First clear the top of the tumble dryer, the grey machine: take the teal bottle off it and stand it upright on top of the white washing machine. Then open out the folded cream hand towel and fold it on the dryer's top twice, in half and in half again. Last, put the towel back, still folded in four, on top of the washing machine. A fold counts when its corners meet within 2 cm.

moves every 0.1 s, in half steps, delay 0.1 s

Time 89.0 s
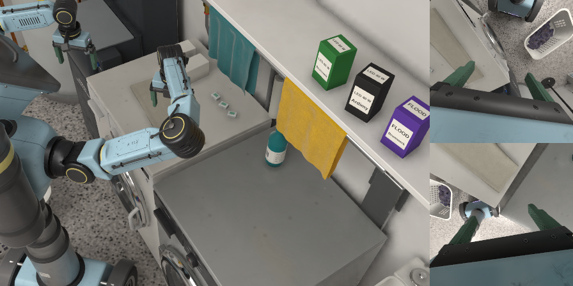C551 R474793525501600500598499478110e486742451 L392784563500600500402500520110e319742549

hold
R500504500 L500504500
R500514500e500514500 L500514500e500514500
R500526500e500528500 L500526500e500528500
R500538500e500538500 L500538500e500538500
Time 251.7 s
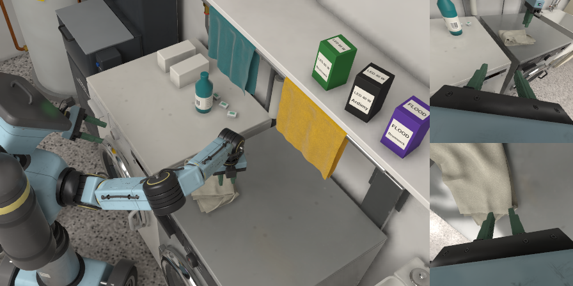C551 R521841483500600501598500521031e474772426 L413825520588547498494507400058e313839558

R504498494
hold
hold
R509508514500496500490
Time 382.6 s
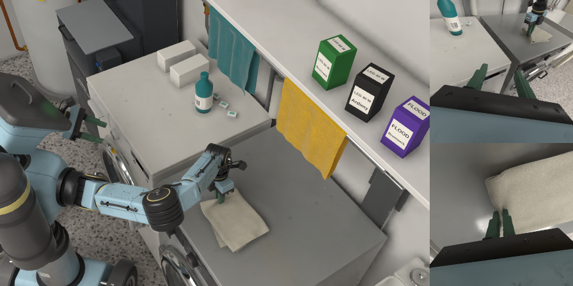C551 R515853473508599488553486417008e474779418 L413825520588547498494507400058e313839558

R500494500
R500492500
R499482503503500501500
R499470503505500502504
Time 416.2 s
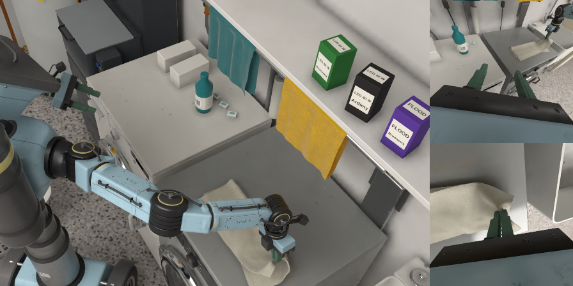C551 R557837412511598483553480418004e478768408 L413788520588547498494507400058e313801558

hold
R500500500497500499500
hold
hold
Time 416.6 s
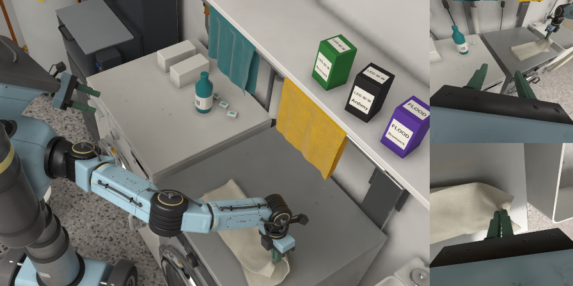C551 R557837412512598482553479418004e478768408 L413788520588547498494507400058e313801558

R499504496500504500500
R495510493500510500500
R492516490500518500500
R490522489498522501500
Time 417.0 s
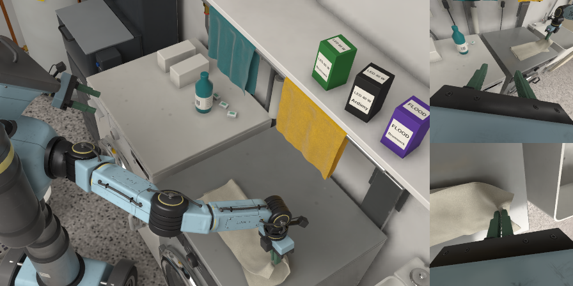C551 R556839411511598482549479415004e478768408 L413788520588547498494507400058e313801558

R487524488498522501500
R489526487500522500500
R491526486500518500500
R493528488500514500500
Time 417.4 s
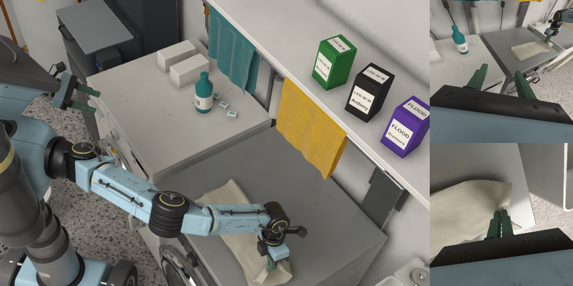C551 R554844408507598480534479409004e479769408 L413788520588547498494507400058e313801558

R495526491500512500500
R495520493500510500500
R496512495
hold
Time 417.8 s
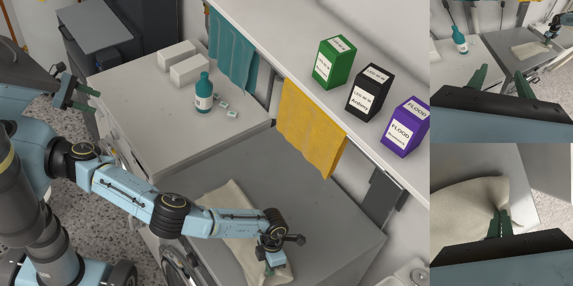C551 R553849406505598479527479406004e479771408 L413788520588547498494507400058e313801558

R500500500500502500500
hold
R502500499
R503504497502496499500
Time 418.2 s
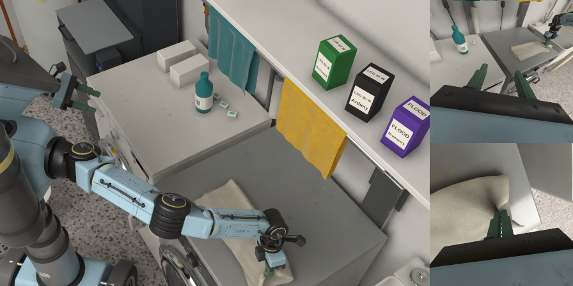C551 R553850406505598479527479406004e479772408 L413788520588547498494507400058e313801558

R506508498504492500500
R511510496507488502500
R513514495508484504500
R513516495508482504500
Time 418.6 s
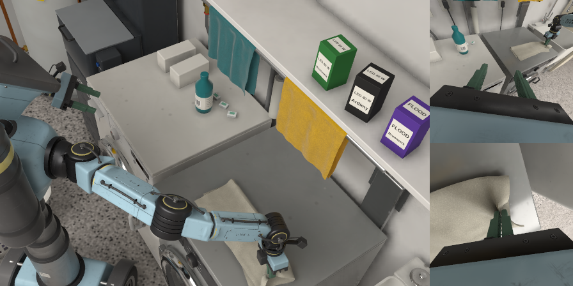C551 R554851405506598484533483407004e480774409 L413788520588547498494507400058e313801558

R513516495510482503500
R511512496507486502500
R508508497504490500500
R504502499503494501500
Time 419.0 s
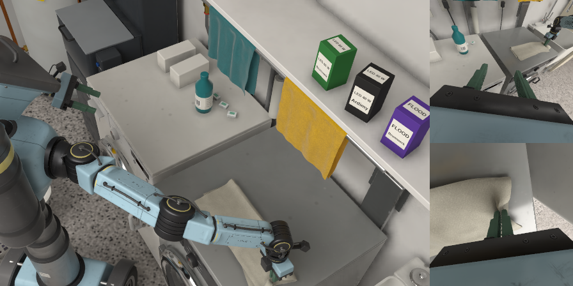C551 R557854404505599490544488411004e482779411 L413788520588547498494507400058e313801558

hold
R500500500
hold
R500500500500500500518
R500498500
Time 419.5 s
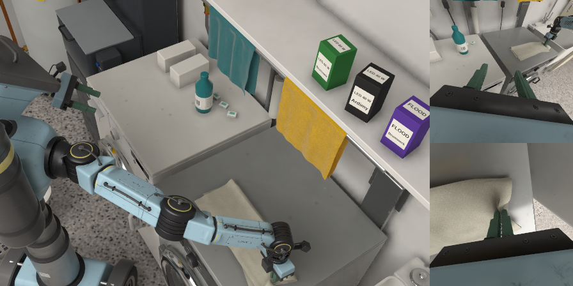C551 R557855404505599491546489412004e482780412 L413788520588547498494507400058e313801558

R500496500
R500494500
R498492501
R495478504503498501500
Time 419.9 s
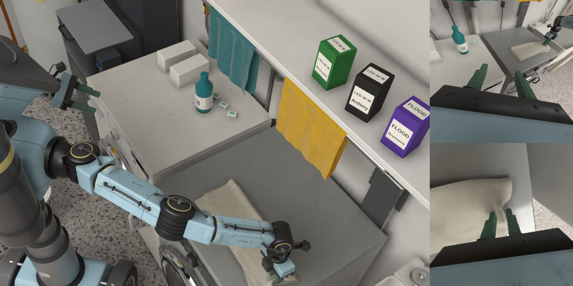C551 R557854404505599491546489412022e482779412 L413788520588547498494507400058e313801558

R490464508506494504504
R482456520506494504500
R470458535506494504500
R452470554
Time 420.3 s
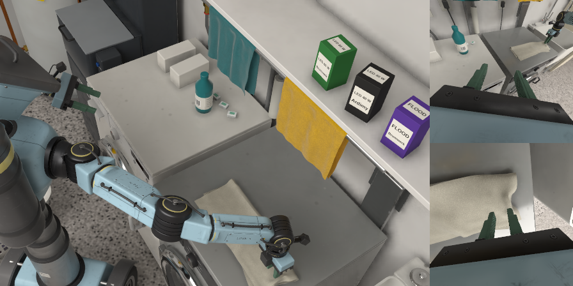C551 R554846407503600494549493413026e480776409 L413788520588547498494507400058e313801558

R437486572503496503500
R432494581
R430496581503498503500
R429496584505498502500
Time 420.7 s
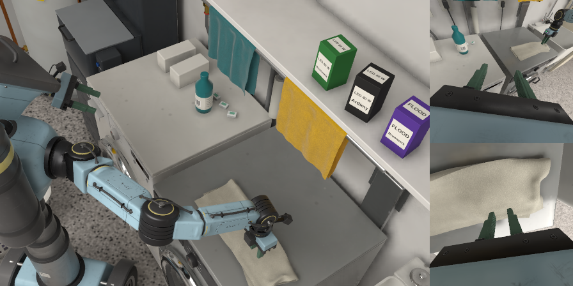C551 R541842423502600496551495414026e473768402 L413788520588547498494507400058e313801558

R428496582
R427496585503498503500
R429494584503498503500
R429496584503498503500
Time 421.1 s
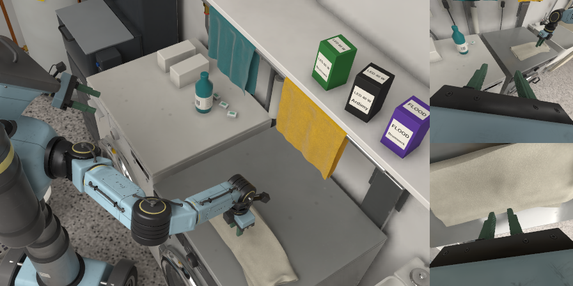C551 R526841441501600498553497415026e469762399 L413788520588547498494507400058e313801558

R430498581503498503500
R432502581503498503500
R435508577
R441520571
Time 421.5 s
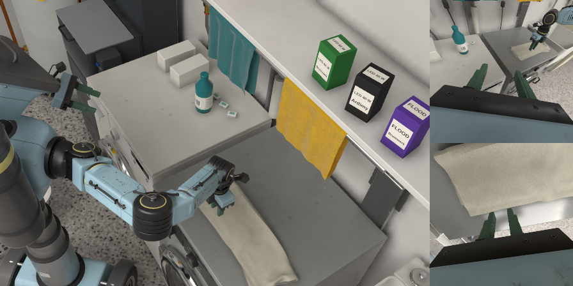C551 R513841456500600499554499416026e470760401 L413788520588547498494507400058e313801558

R452528560e529518526
R464526546
R476518532
R487510516
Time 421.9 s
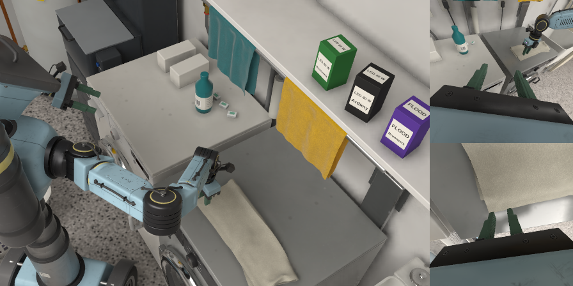C551 R502846470500600499554499416026e475762406 L413788520588547498494507400058e313801558

hold
R500500500
hold
R500502500
R498512501
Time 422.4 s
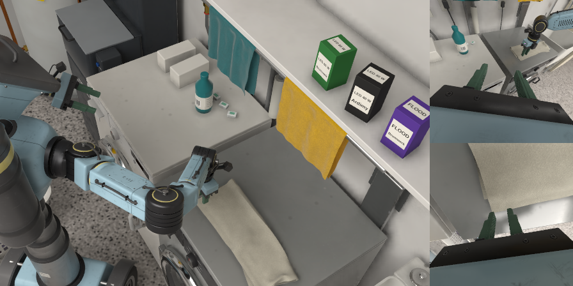C551 R501847471500600500554500416026e476762407 L413788520588547498494507400058e313801558

R496522500
R496532500
R496538501
R498534501503500501500
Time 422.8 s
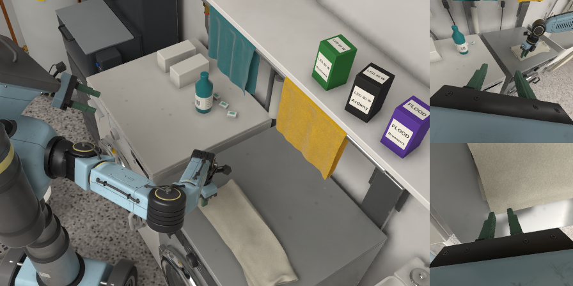C551 R500852471500600499554500416026e477763408 L413788520588547498494507400058e313801558

R498524501
R498512501
hold
hold
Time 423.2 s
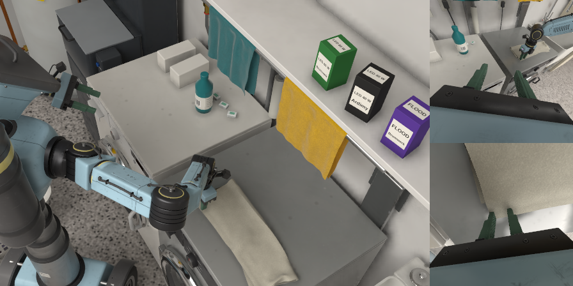C551 R499857472499600501554501416026e479764410 L413788520588547498494507400058e313801558

hold
R500502500
R500504500
R500504500
R499504498
R499506498
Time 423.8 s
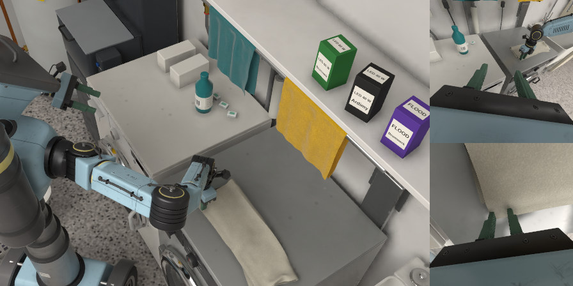C551 R499857472499600501554501416026e479764410 L413788520588547498494507400058e313801558

R500506500
R500506500
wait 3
R500506500500500500490
R500506500500500500490
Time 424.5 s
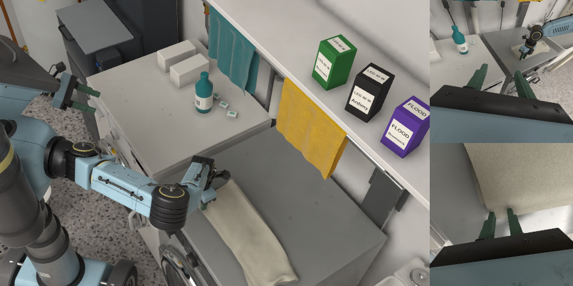C551 R499858472500600501554501416026e479764410 L413788520588547498494507400058e313801558

R500506500500498500490
R500506500498498501492
R500506500499500503493
hold
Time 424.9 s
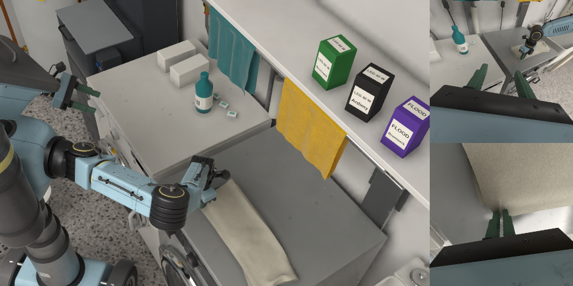C551 R499858472500600500555500416008e479764410 L413788520588547498494507400058e313801558

R499506498500500500495
hold
R498504501
hold
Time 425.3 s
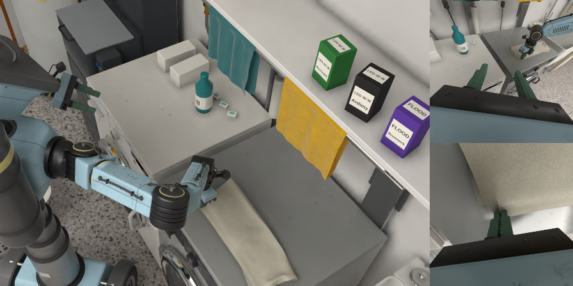C551 R500858471500600500554500416003e479764410 L413788520588547498494507400058e313801558

R498506501
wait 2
R506488504
R512474508501500502500
R518462513
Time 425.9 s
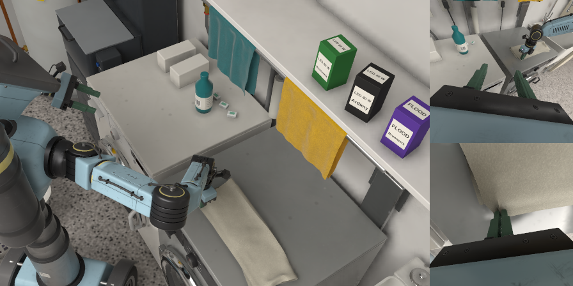C551 R500857472500600500554500416003e479764410 L413788520588547498494507400058e313801558

R520454514
R525452514
R529454515
R532456518
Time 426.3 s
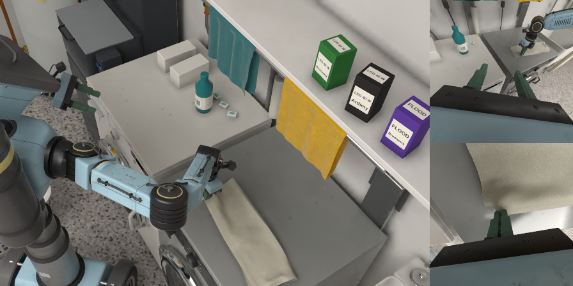C551 R504847474499600500554501416003e479763410 L413788520588547498494507400058e313801558

R535458519
R537460520
R537462520
R537464520
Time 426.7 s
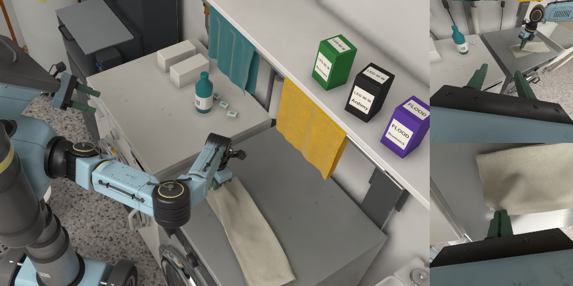C551 R512838478499600500554501416003e481764413 L413788520588547498494507400058e313801558

R537464518e515516518
R533470515e513514517
R526478512
R513490506
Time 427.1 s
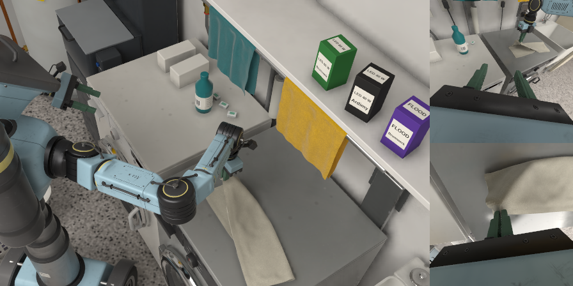C551 R520830482499600501554501416003e484766417 L413788520588547498494507400058e313801558

hold
R500500500
hold
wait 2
R490514497500502500500
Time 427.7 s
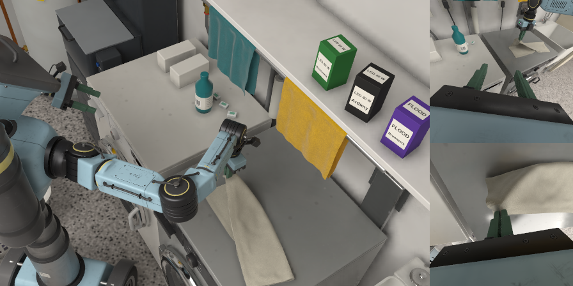C551 R521829483499600500554501416003e485767418 L413788520588547498494507400058e313801558

R479528495500504500500
R472538493500504500500
R467542493500504500500
R467544493500506500500
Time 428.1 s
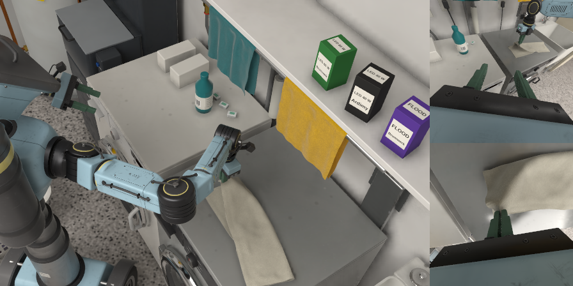C551 R517835482500600500552500415003e484766417 L413788520588547498494507400058e313801558

R470542494500506500500
R475538495500504500500
R477536496500504500500
R482534496500504500500
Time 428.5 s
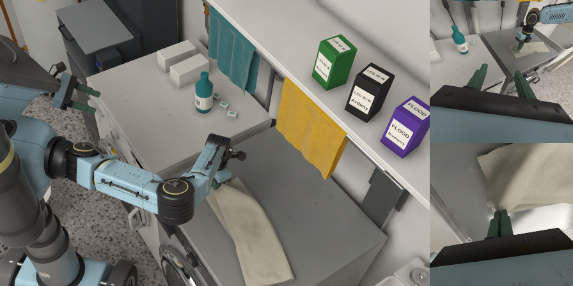C551 R510844481500600500549500413003e483765416 L413788520588547498494507400058e313801558

R482534498500504500500
R484532497
R486526497500502500500
R491514499
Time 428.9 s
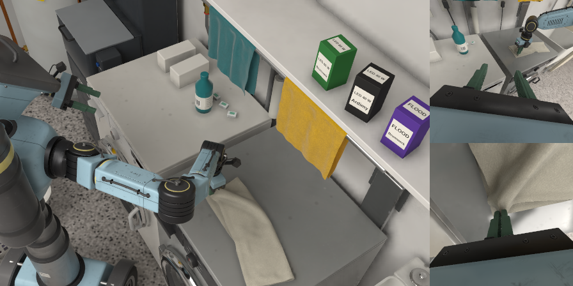C551 R507851480500600500547500412003e483765416 L413788520588547498494507400058e313801558

hold
hold
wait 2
R497506503500502500500
R494510507
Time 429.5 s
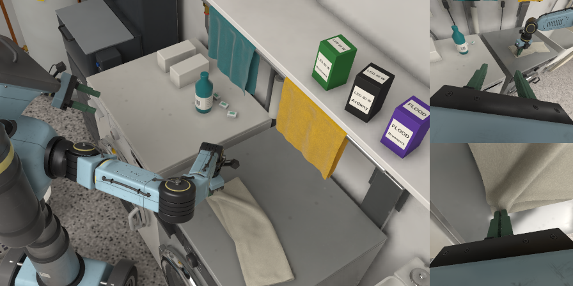C551 R506852480500600500547500412003e483765416 L413788520588547498494507400058e313801558

R493514505
R496514500
R500512496
R504510492
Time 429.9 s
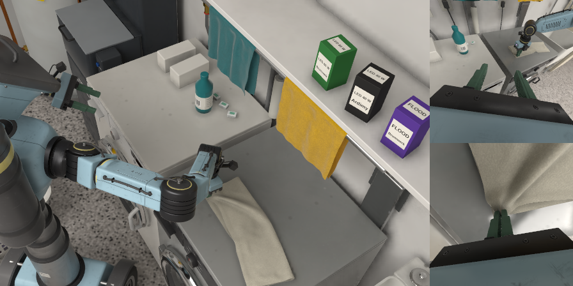C551 R505855481500600500546500411003e484766418 L413788520588547498494507400058e313801558

R504508494
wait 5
R500504500
hold
hold
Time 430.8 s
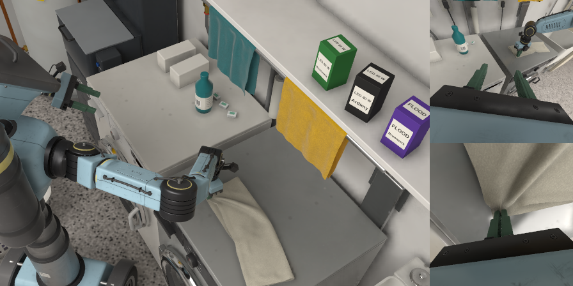C551 R506857480500600500547500411003e484766418 L413788520588547498494507400058e313801558

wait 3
R499502503500502500500
R497504510500504500500
R495504517500504500500
R495502521500504500500
R493504522500506500500
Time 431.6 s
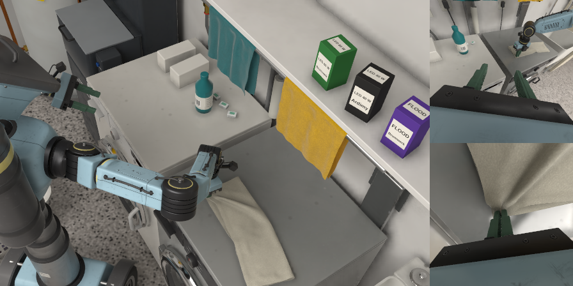C551 R505857482500600500544500410003e485767419 L413788520588547498494507400058e313801558

R492504520
R494502519500504500500
R494504519501506502500
R495504521501506502500
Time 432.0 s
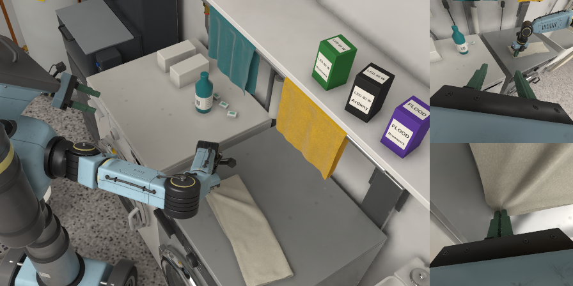C551 R504857486501600500541500409003e486768421 L413788520588547498494507400058e313801558

R495504521500504500500
R495504517500504500500
hold
hold
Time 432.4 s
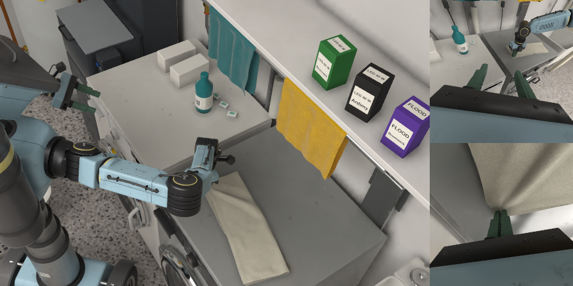C551 R503857490500600500538500408003e488769424 L413788520588547498494507400058e313801558

hold
hold
R498504501500500500524
R498502501
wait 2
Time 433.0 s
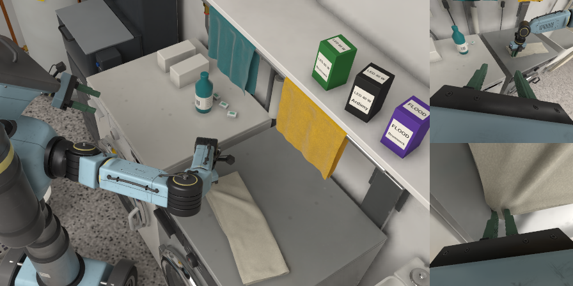C551 R503857490500600500538500408022e488769424 L413788520588547498494507400058e313801558

hold
hold
R500502504
R500504511500502500500
R497504516
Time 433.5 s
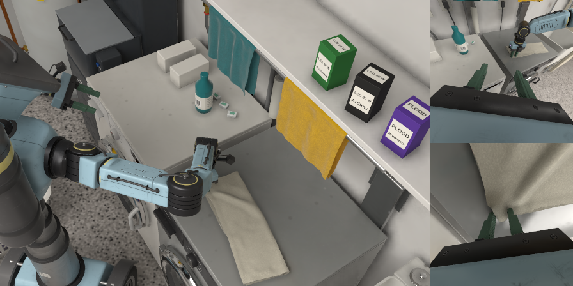C551 R502857490500600500538500408027e488770424 L413788520588547498494507400058e313801558

R495504517
R495504517501502502497
R496504518501502502509
R494504519
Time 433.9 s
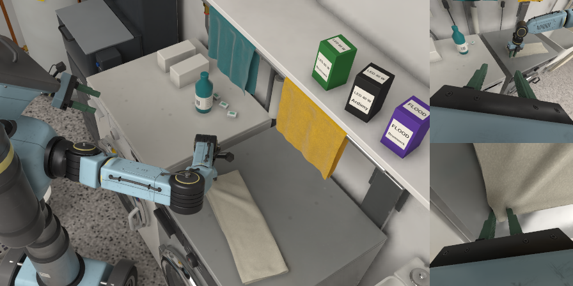C551 R502857494500600500537500407025e489771426 L413788520588547498494507400058e313801558

R494504519500502500500
R497504514
R498504507
hold
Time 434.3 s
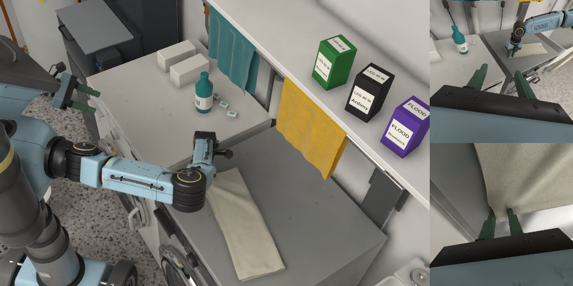C551 R501857497500600499536499407027e490773429 L413788520588547498494507400058e313801558

R499504503503500501500
hold
hold
R500484500
R503466503500500500503
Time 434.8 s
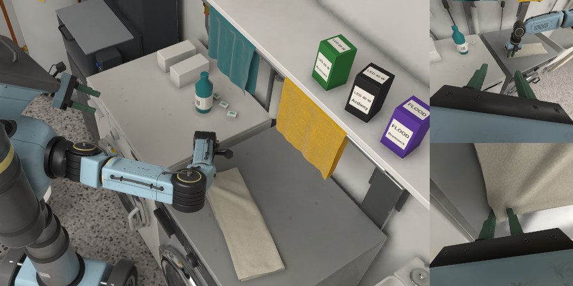C551 R501857497500600500535500406027e490773429 L413788520588547498494507400058e313801558

R517458506
R536456510502500499507
R556456513
R566460516
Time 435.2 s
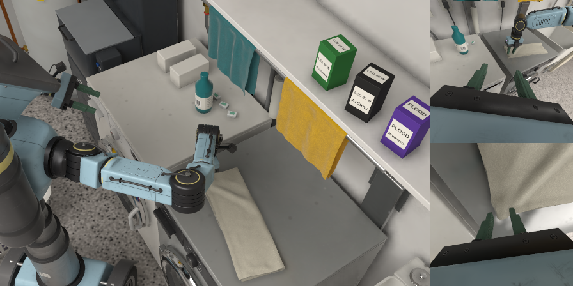C551 R505849498500600500535500406034e490772428 L413788520588547498494507400058e313801558

R556470513
R538480510
R521488505500500500500
hold
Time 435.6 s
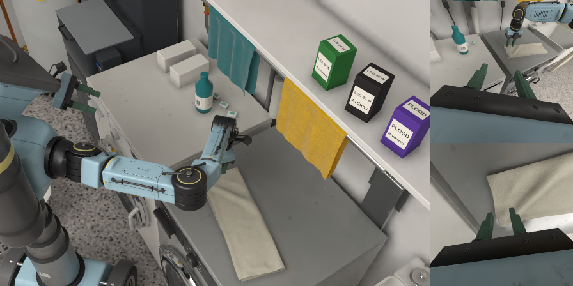C551 R516842501500600501535501406034e491773431 L413788520588547498494507400058e313801558

hold
hold
R498518494499502498503
R496536489
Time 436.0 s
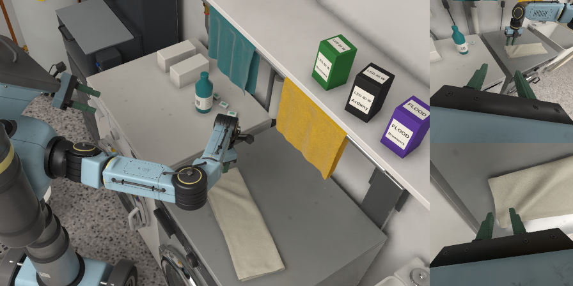C551 R517841501500600501535501406034e491773432 L413788520588547498494507400058e313801558

R496550484500504500500
R497554486500504500500
R497550491
R499538496
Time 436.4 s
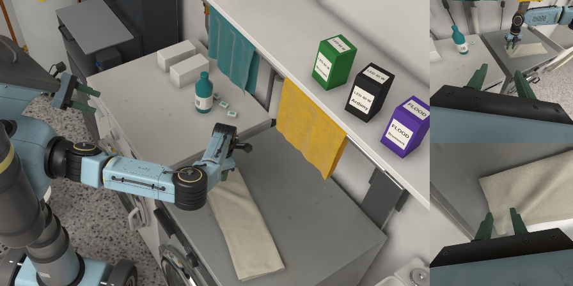C551 R517850498500600500533500406037e491773431 L413788520588547498494507400058e313801558

R500520500
R500506500
hold
hold
